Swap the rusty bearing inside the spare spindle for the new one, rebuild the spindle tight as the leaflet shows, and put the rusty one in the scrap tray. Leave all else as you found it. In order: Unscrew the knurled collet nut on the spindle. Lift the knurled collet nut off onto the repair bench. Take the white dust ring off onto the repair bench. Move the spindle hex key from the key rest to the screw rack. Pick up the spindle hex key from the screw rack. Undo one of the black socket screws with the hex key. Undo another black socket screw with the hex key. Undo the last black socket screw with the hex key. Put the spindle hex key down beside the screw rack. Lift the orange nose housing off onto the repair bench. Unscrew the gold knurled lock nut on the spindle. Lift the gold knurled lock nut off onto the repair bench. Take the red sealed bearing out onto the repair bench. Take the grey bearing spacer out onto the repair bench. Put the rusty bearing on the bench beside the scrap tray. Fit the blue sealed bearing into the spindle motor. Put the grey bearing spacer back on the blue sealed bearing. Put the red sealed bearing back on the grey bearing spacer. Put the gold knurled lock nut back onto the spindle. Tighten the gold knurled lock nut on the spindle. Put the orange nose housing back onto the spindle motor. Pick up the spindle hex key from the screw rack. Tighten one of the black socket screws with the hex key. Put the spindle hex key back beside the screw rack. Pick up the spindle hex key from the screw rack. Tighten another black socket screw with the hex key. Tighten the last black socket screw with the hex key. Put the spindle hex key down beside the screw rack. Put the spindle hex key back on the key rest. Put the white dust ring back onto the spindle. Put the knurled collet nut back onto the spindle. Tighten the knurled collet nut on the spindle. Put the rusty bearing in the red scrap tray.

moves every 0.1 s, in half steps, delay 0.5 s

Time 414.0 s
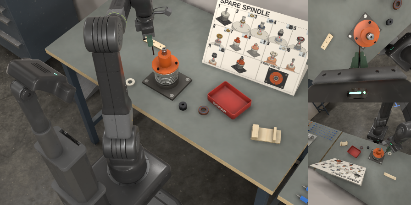C551 R474786549503600499515498401004e448696470

R502506499500498500500
R500500500
hold
hold
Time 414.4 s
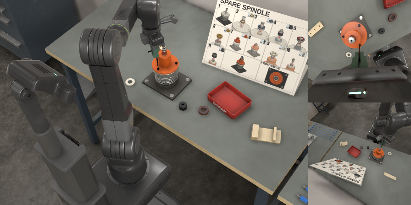C551 R478786536500600500539500408004e447694455

hold
R500500500
hold
R500500500
hold
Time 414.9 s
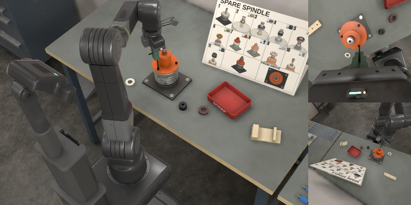C551 R478789535500600500541500409004e448694456

hold
R500508500
R500514500500508500500
R500510503500548500500
R500504503500590500500
R501502504500608500500
R501502504500612500500
R503502503500614500500
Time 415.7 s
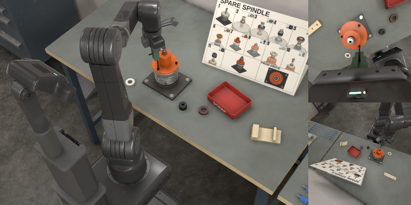C551 R478790535500600500541500409004e448694456

R503502503500614500500
R504502502500614500500
R504502502500616500500
R506502500500616500500
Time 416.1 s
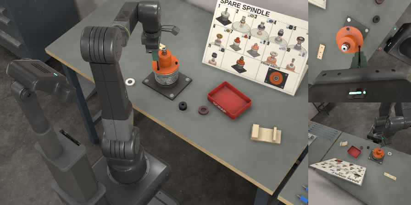C551 R478791536500600500488500401004e448694458

R504502499500614500500
R506502498500614500500
R506502498500614500500
R505502496500614500500
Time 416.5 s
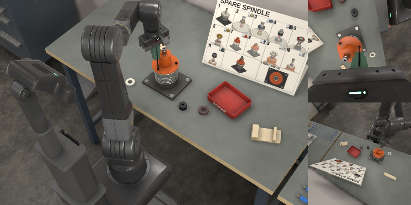C551 R478791537500600500412500452004e448694459

R505502496500614500500
R503502495500614500500
R503502495500614500500
R500502494500614500500
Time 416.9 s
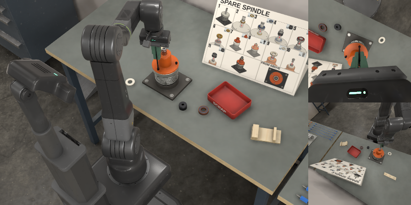C551 R480791537500600500406500533004e448694459

R500502494500614500500
R498502494500614500500
R498502494500614500500
R496502495500614500500
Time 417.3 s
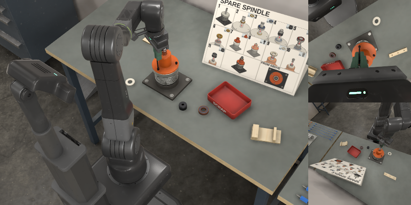C551 R480791536500600500462500593004e448694459

R496502495500616500500
R496502498500614500500
R496502498500606500500
R497502500500568500500
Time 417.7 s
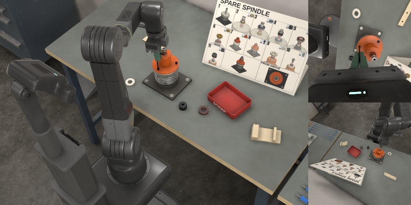C551 R480791535500600500544500590004e448694458

hold
hold
hold
R500496500
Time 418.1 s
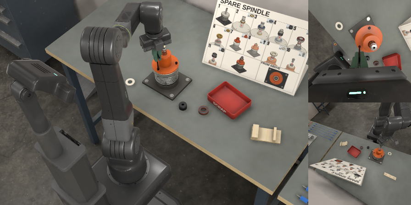C551 R479791535500600500596500528004e448694457

R502488499500494500500
R503488500502452499500
R503494500502408499500
R504500502500386500500
R504500502498382501500
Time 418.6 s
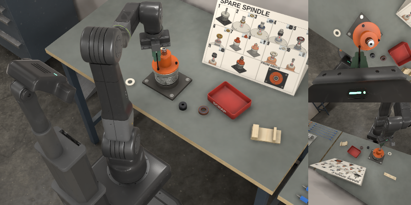C551 R479791535500600500600500508004e448694457

R504500502498382501500
R503498503500382500500
R501498504500382500500
R500500503500382500500
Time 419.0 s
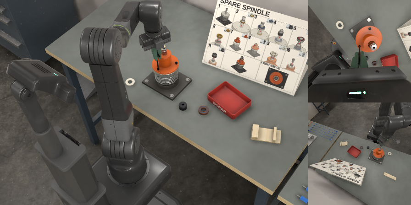C551 R480789535501600500586499551004e448694456

R498500504500382500500
R498498504500380500500
R497498503500380500500
R496500501500382500500
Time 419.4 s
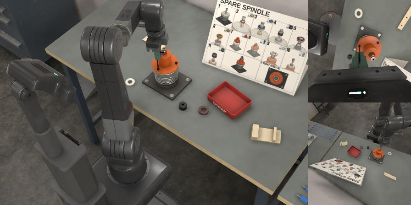C551 R480789536500600500515500599004e448694457

R496500501500382500500
R496500501500382500500
R496498498500382500500
R495498497500382500500
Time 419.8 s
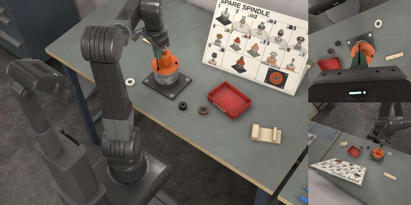C551 R480789537500600500433500574004e448694458

R495500497500382500500
R497500497500382500500
R499500496500380500500
R498498494500380500500
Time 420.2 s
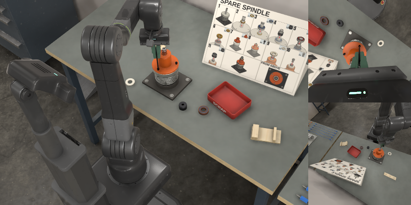C551 R479790537500600500400500496004e448694458

R498498494500382500500
R499500493500382500500
R502500493500382500500
R503500495500390500500
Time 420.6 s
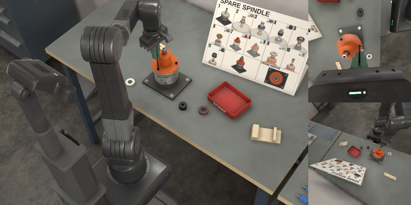C551 R478790537500600500439500420004e448694458

R502500496500430500500
R500500497500474500500
hold
hold
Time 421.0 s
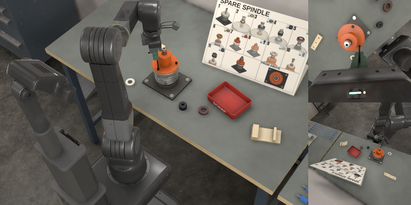C551 R478790536500600500523500403004e448694457

R500506500
R500512500502508499500
R498510501502548499500
R500504503500592500500
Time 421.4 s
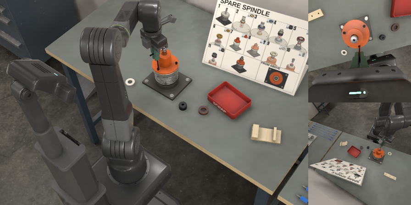C551 R478790535500600500561500421004e448694456

R500502506500614500500
R501502504500618500500
R501502504500620500500
R503502503500620500500
R503502503500620500500
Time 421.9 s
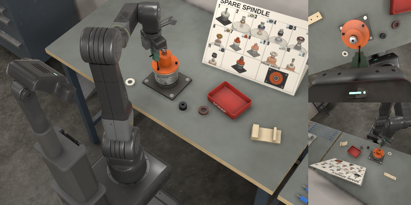C551 R478791535500600500549500413004e448694457

R504502502500620500500
R506502500500618500500
R506502500500618500500
R504502499500620500500
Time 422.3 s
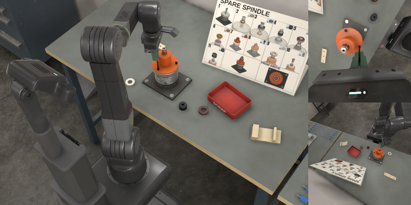C551 R478791536500600500466500406004e448694458

R506502498500620500500
R505502496500620500500
R505502496500620500500
R503502495500620500500
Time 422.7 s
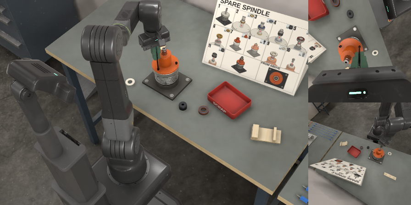C551 R479791537500600500406500467004e448694459

R503502495500620500500
R500502494500620500500
R500502494500618500500
R499502493500618500500
